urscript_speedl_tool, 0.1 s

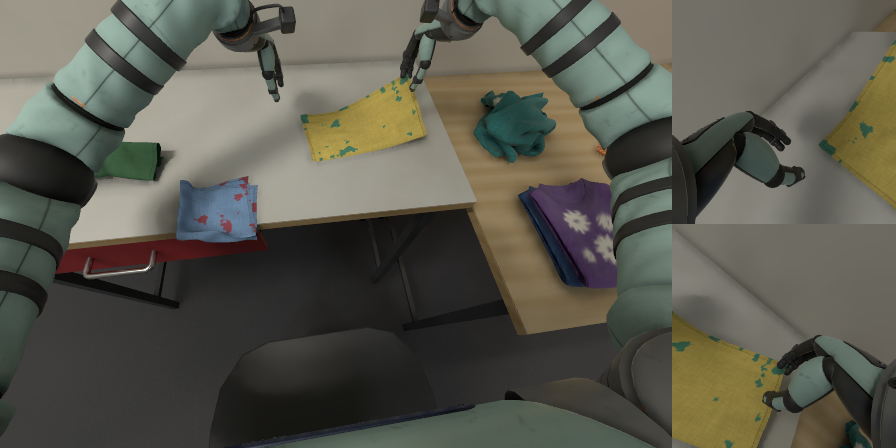R 156 307 470, -15 98 -16, -13 14 98, 35, tips 13 15 104, 18 63 105, 4 63 105. L -101 310 434, 17 98 -12, 6 -13 -99, 34, tips 12 -16 105, 18 -63 106, 4 -63 106. Base. Head -8 50. Camera 1244, 3 90 44, 100 -3 0

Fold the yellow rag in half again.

speedl(in_tool([0.000, 0.000, 0.000, 0.00, 0.00, 0.00]), a=5) # right
rq_move(145) # right
set_thumb([0.000, 0.000, 0.000]) # right
set_index([0.000, 0.000, 0.000]) # right
set_middle([0.000, 0.000, 0.000]) # right
speedl(in_tool([0.018, -0.004, 0.009, 0.02, -0.14, 0.66]), a=5) # left
rq_move(146) # left
set_thumb([0.000, 0.000, 0.000]) # left
set_index([0.000, 0.000, 0.000]) # left
set_middle([0.000, 0.000, 0.000]) # left
set_base([0.000, 0.000, 0.00])
set_head([0.00, 0.00])
